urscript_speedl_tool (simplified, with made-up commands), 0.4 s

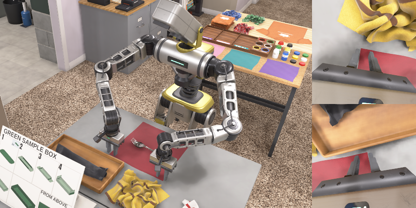R -157 1112 1108, -1 100 1, -86 -1 51, 28. L 81 1112 966, 0 100 0, -86 0 52, 28. Base. Camera 1952, 3 59 80, 100 -5 0

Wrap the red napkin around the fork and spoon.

right: speedl(in_tool([-0.002, -0.003, 0.011, 0.00, 0.00, 0.00]), a=5)
right: rq_move(191)
left: speedl(in_tool([-0.001, 0.000, 0.011, 0.00, 0.00, 0.00]), a=5)
left: rq_move(190)
set_base([0.000, 0.000, 0.000])
